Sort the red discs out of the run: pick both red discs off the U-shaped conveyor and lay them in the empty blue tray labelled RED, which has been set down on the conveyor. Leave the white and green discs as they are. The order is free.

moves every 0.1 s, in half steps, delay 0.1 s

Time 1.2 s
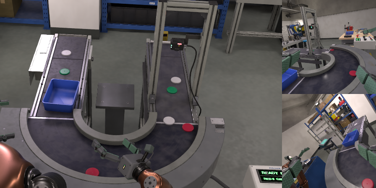C538 R487762503439507579573543553138e498815393 L388771536592507538533536413138e307848493

hold
R496502502
R488510509496496500500e508500510
R472524523487492499500e522498522
R452542539475486499500e539492537
R432562553464482495500e554488553
R414582558454480491500e564482568
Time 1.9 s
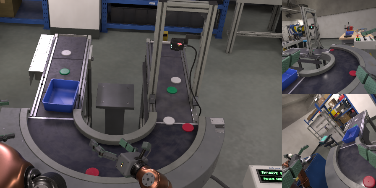C538 R483765506435512575571547553138e501815396 L388771536592507538533536413138e307848493

R405598558446480485500e574474583
R403612554441484479500e578464593
R408624545437490469500e580454603
R422630537437498461500e578442607
R441630528440506453500e574432614
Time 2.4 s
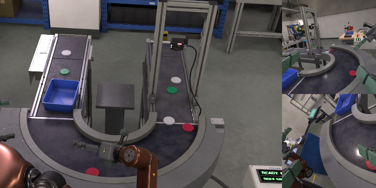C538 R463787518430547554570558541138e517810415 L388771536592507538533536413138e307848493

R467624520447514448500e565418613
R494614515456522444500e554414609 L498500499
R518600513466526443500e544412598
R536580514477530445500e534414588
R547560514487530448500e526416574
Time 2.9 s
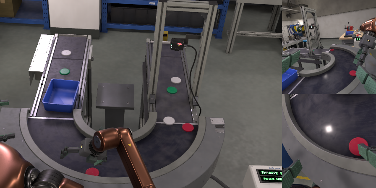C538 R456814523461586533592537513138e530793439 L388771536592507538533536413138e307848493

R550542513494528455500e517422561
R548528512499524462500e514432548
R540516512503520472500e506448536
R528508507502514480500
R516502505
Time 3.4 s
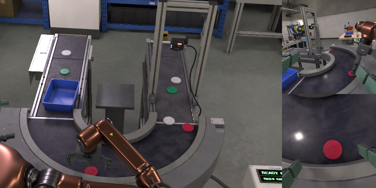C538 R466824526498594533600505492138e534777452 L388771536592507538533536413138e307849493

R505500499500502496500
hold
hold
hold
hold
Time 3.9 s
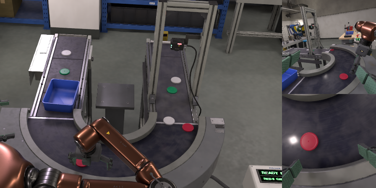C538 R468825527504594533599500488138e534775453 L388771536592507538533536413138e306848492

R500500500
R498498503
R491490511
R481482524502498501500
R467482541504486500500
R457490553507474500500
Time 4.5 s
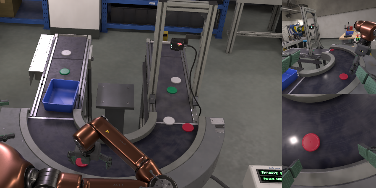C538 R467823529504594534599500489138e534773457 L388771536592507538533536413138e306848492

R455502557510464499500
R457512553511462502460
R465518540511470502460
R474520529508480502460
R485512514504490500460
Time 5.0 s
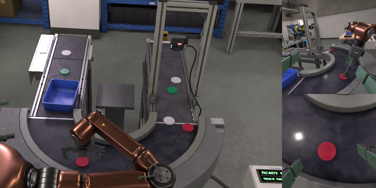C538 R458824540496592539599500511131e533772467 L388771536592507538533536413138e306848492

R493506508502496501460
R499500502500498500465
hold
hold
hold
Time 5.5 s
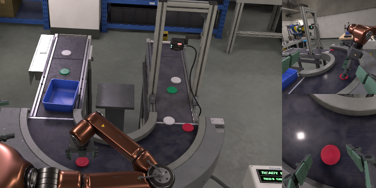C538 R456826542494591540599500516087e533774468 L388771536592507538533536413138e306848492

hold
R499510502500500500496
R498520503
R500528504
R501528503
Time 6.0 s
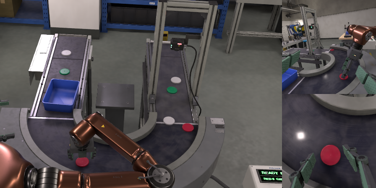C538 R456827542494591540599500516076e533775468 L388771536592507538533536413138e306848492

R500526500
R500520500
hold
R500504500
hold
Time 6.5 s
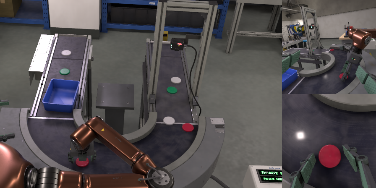C538 R456832543494591540599500516076e532779468 L388771536592507538533536413138e306848492

R498500499500500500476
hold
hold
hold
hold
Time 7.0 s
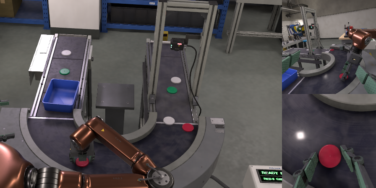C538 R456833543494591540599500516060e532779468 L388771536592507538533536413138e306848492

hold
hold
R500500500500500500504
hold
hold
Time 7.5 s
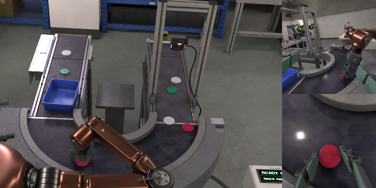C538 R456833542493591540599500516058e532779468 L388771536592507538533536413138e306848492

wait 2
R500482500
R498460503
R490430517
R481414535500502500500
R468418562500504500500e475512606
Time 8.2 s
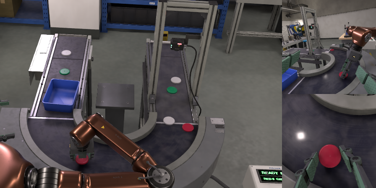C538 R456827543494591540599500516058e532776470 L388771536592507538533536413138e306848492

R457436584500506500500e456534632
R447460601500508500500
R442476610502508501500
R438488612503508499500
R439492615503508499500
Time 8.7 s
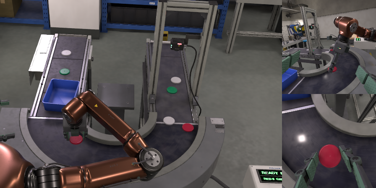C538 R446814561495592540599500511058e522781497 L388771536592507538533536413138e307848493

R441494616503510499500
R442494617502510501500
R442494617502510501500
R446494619503510502500
R450494619504510500500
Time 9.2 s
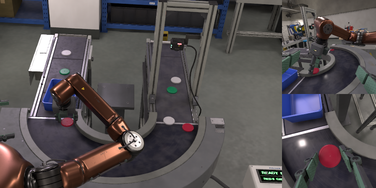C538 R433812587498592540600500505058e504784521 L388771536592507538533536413138e306848492

R454494621504510500500
R458492622503510499500
R462492624503510499500
R466494624504508500500e413482553
R469496623504508500500
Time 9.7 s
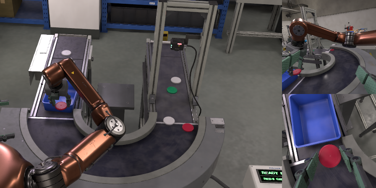C538 R422811614502592539600499497058e484780537 L388771536592507538533536413138e307848492

R473504612503506502500
R479508599504506500500
R484514574
R490516552
R495514527
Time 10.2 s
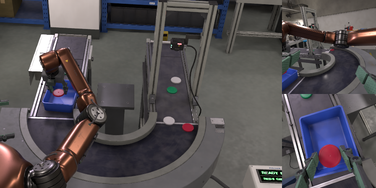C538 R415811637504592540600499492058e465774545 L388771536592507538533536413138e307848493

hold
R503502502
hold
hold
R505516496
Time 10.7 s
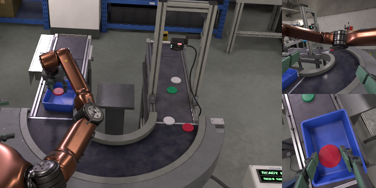C538 R414813641504591541600500492058e463774546 L388771536592507538533536413138e307848493

R507534492
R509558489
R509570489
R505568491
R503560495
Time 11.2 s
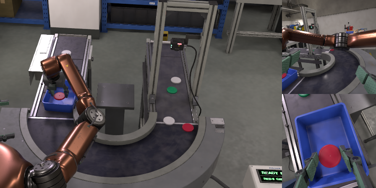C538 R416821639504591541600500492058e465779545 L388771536592507538533536413138e307848493

R501544498
R501532498500500500515
R500518500
hold
hold
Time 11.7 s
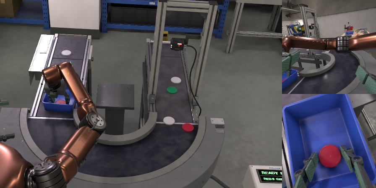C538 R416831639504591541600500492065e466784543 L388771536592507538533536413138e307848493

hold
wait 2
R499480497
R501460498
R505426499e501470505
R515406498500502500500
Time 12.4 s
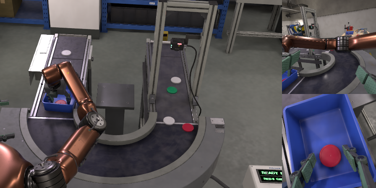C538 R416829639504591541600500492073e466783543 L388771536592507538533536413138e307849493

R540398491500508500500
R567408484500514500506
R598438479501518498500
R615466478501520498500
R624490476501522498500
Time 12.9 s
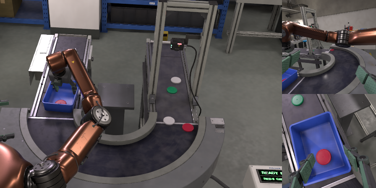C538 R427809637506591542599500485080e473775543 L388771536592507538533536413138e307848492

R626500475501524498500
R626504475502524497500e568512459
R628506476502524497500e565512457
R626506475502524497500e562506458
R628506476501526498500
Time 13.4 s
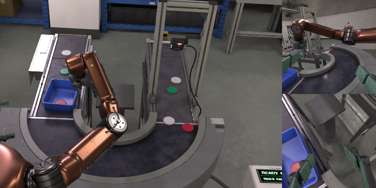C538 R454809632515590541595499468079e489776534 L388771536592507538533536413138e306848492

R626504475503526499500
R626504475503526499500
R627506473504526498500
R626506475502528497500
R626506475502528497500
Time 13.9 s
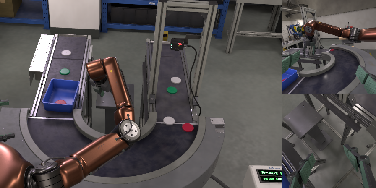C538 R483810627524589540587499450079e502775524 L388771536592507538533536413138e307848493

R626504475502528497500
R627504473502526497500
R627504473504526498500
R626506475504526498500e526498469
R626504475504526498500
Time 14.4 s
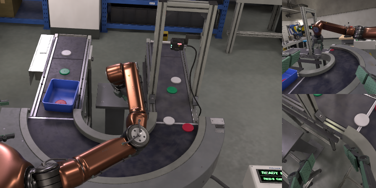C538 R512812621533588535575498433079e511773516 L388771536592507538533536413138e307848493

R625506474502526497500
R627504473502526497500
R625506474502524497500
R626506475504524498500
R626506475504522498500
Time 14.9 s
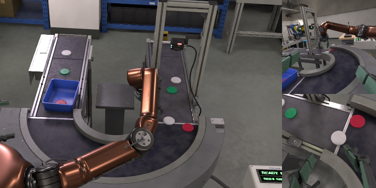C538 R540813616541587529560499420079e515771511 L388771536592507538533536413138e306848492

R625510474504522498500
R622518475502520497500
R616528476502520497500
R600540480502514497500
R576548485502508497500
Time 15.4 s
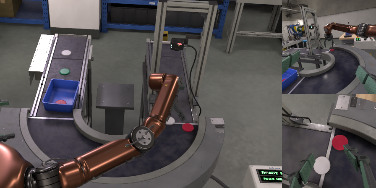C538 R568816611546586524546500411079e515769512 L388771536592507538533536413138e306848492

R549546492
R528538496
R512522500
R503510499
hold
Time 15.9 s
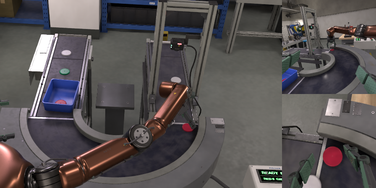C538 R579826609547585522543500410079e512770514 L388771536592507538533536413138e307848492

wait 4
R498498499
hold
hold
hold
R501508498500500500492
R503518495
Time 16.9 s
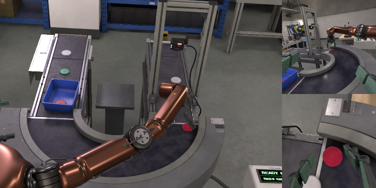C538 R579826609548585523543500410079e513771514 L388771536592507538533536413138e306848492

R504528493
R503530495
R499524497
R498518499
hold
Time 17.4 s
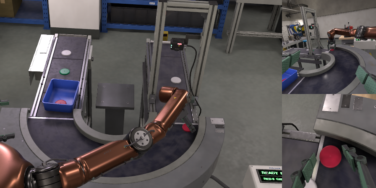C538 R580831608548585523543500410071e513773513 L388771536592507538533536413138e306848492

R501504498
hold
R501500498500500500480
hold
hold
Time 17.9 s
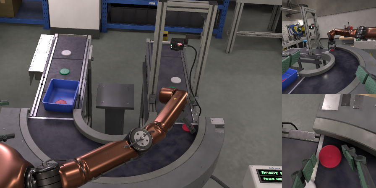C538 R580833608548585523543500410068e513774513 L388771536592507538533536413138e306848492

hold
hold
hold
hold
R497500501500500500504
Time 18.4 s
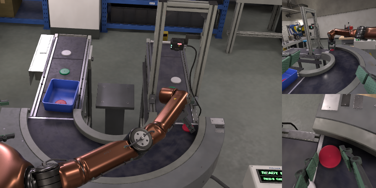C538 R580832608548585523543500410058e513774513 L388771536592507538533536413138e307848492

hold
hold
R500500500
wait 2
R500480500
R497458498
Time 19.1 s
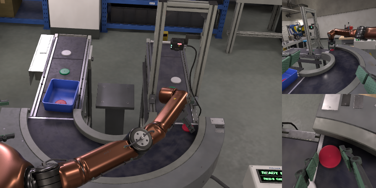C538 R580832608548585523543500410058e513774513 L388771536592507538533536413138e306848492

R484426488
R466410475e535482453
R439416457
R415438443499498502500
R398464433499494502500
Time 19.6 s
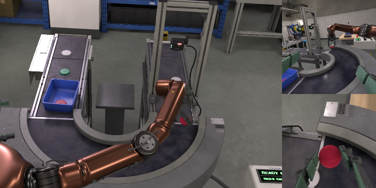C538 R573817603548584523543500410058e519771506 L388771536592507538533536413138e307849493

R390482428499488502500
R388492427498484503500
R386498425498482503500
R386498425498482503500
R386498425496482502500
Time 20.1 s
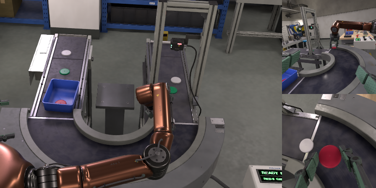C538 R549814587546584529552500415058e529765484 L388771536592507538533536413138e307849493

R387496428496482502500
R387496428498482503500e507446446
R386498430498480503500e502440450
R382498432498480503500
R380498440499478502500
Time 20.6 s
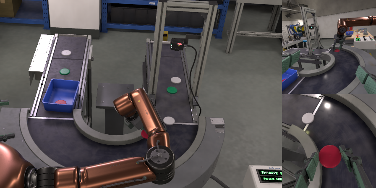C538 R525813571542584535564500423058e532753470 L388771536592507538533536413138e307848493

R376498447499478502500
R373496455499478502500
R370496465498478503500
R367496482498478503500
R366498495499478502500
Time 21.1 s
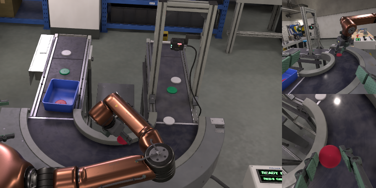C538 R497812560535585540576500435058e532748468 L388771536592507538533536413138e307849493

R366498507500478500500
R367496516500478500500
R369496529500478500500e452566628
R372496540500478500500e447538624
R376496552500476500500e439510619
